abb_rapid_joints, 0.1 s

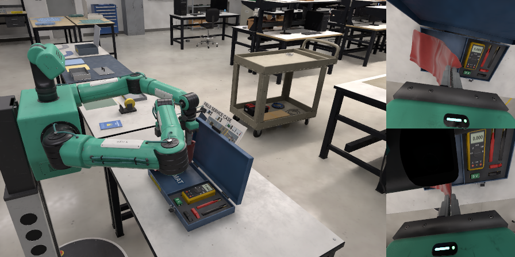R joints 97 41 -90 117 -84 91 -109, 495 -142 239, 0 0 -100, 10 -100 0, 4. L joints 97 -3 -92 68 -82 90 75, 613 -132 241, -1 -1 -100, 8 -100 1, 4. Torso joints 680. Base. Camera 113 -1226 942, 38 80 -46, 91 -42 2
T_ROB_R: MoveAbsJ [97.1,40.8,-90.4,117.2,-83.5,91.3,-109.1], vmax, fine, tool0;
T_ROB_R: g_MoveTo 4.0;
T_ROB_L: MoveAbsJ [96.9,-2.5,-92.2,68.0,-82.3,90.0,75.2], vmax, fine, tool0;
T_ROB_L: g_MoveTo 3.5;
Set_torso [680.4];
Set_base [0.0,0.0,0.0];

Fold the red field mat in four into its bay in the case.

T_ROB_R: MoveAbsJ [97.8,42.8,-91.0,117.5,-83.2,91.2,-110.8], vmax, fine, tool0;
T_ROB_R: g_MoveTo 2.0;
T_ROB_L: MoveAbsJ [97.1,-4.5,-92.0,65.5,-82.2,90.2,74.7], vmax, fine, tool0;
T_ROB_L: g_MoveTo 2.4;
Set_base [0.0,-0.1,0.0];
